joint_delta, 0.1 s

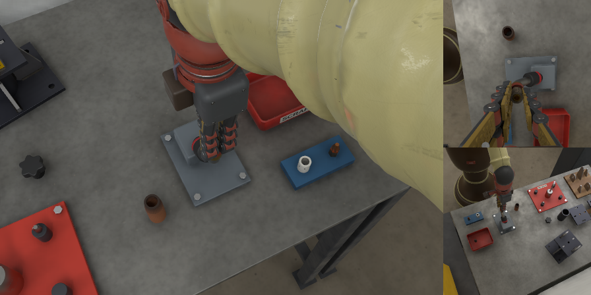R joints -16 25 26 77 0 52 -92, 656 184 147, 0 0 -100, 95 31 0, 16. Torso joints 256. Camera 366 206 714, 43 -5 -90, -14 -99 -1

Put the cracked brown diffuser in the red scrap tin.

R500497497500500506500495
